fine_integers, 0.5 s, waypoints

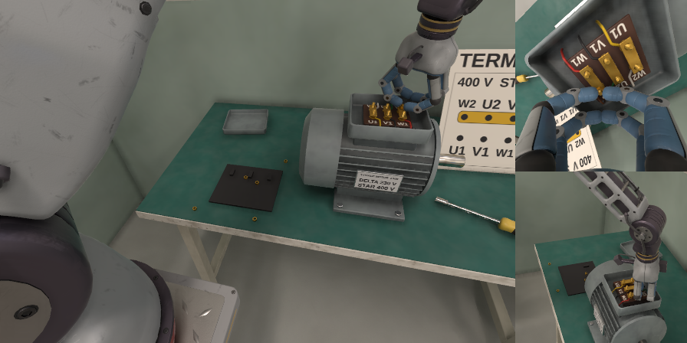R 801 -365 227, 15 2 -99, 52 85 9, 5, tips 18 -11 130, 18 10 130, -18 6 130, -18 -6 129. Base. Camera 225 -215 535, 70 23 -68, 25 -96 -7
80112,-36532,22687,8298,28870,847,488,1848,-1095,13032,1842,993,13020,-1842,646,12958,-1842,-599,12918,0,0,0

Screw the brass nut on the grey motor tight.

79667,-37052,22595,13197,27606,-1560,0,1848,-760,12798,1842,475,12790,-1842,373,12804,-1842,-248,12708,-72,1,-2
